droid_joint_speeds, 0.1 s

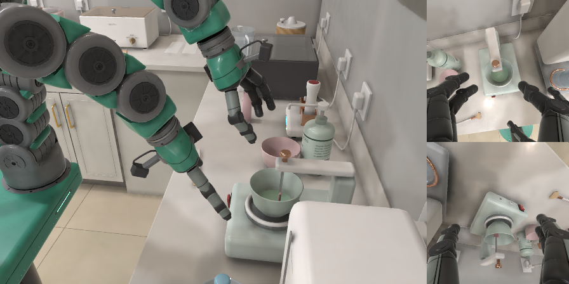R joints -28 0 19 27 -48 16 -75, 573 -59 188, 42 22 -88, -47 88 0, 126, tips 0 -75 146, 12 74 147, -12 74 146. L joints 2 5 -16 17 28 23 82, 661 12 288, 46 -4 -89, -28 -95 -11, 77, tips 0 44 145, 12 -57 147, -12 -43 147. Camera 628 -568 609, -7 84 -54, 100 8 -1

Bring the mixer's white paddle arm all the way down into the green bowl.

[0.00, 0.00, 0.00, 0.00, 0.00, 0.00, 0.00, 0.00, 0.000, 0.000, 0.000, 0.000, 0.000, 0.000, 0.000, 0.000, 0.000, -0.01, -0.02, 0.01, 0.00, 0.00, 0.02, -0.01, 0.42, 0.000, 0.000, 0.000, 0.000, 0.017, 0.001, 0.000, 0.000, 0.000]
